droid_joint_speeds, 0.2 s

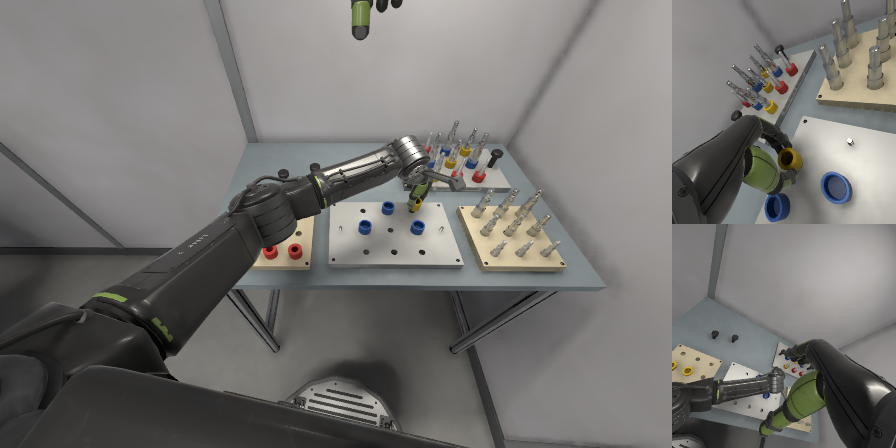R joints 140 7 -88 76 -79 97 -110, 424 41 495, 0 0 -100, 100 0 0, 96, tips 15 -12 123, 21 106 124, 4 106 125, -13 107 122, -28 104 102. L joints 71 -4 -71 55 44 -62 31, 611 -114 64, 0 0 -100, -88 47 -1, 27, tips 15 -24 124, 24 -67 126, 7 -66 125, -10 -43 56, -22 -42 51. Torso joints 436. Base. Camera 99 13 550, 62 12 -77, 18 -98 0

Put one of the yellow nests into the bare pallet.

[0.00, 0.00, 0.00, 0.00, 0.00, 0.00, 0.00, 0.00, 0.000, 0.000, 0.000, 0.000, 0.000, 0.000, 0.000, 0.000, 0.000, 0.000, 0.000, 0.000, 0.000, 0.000, 0.000, 0.01, 0.02, -0.07, -0.01, 0.04, 0.05, 0.03, 0.87, 0.000, 0.000, 0.000, 0.000, 0.000, 0.000, 0.000, 0.000, 0.000, 0.000, 0.000, 0.000, 0.000, 0.000, 0.000, 0.000, 0.000, 0.000, 0.00]
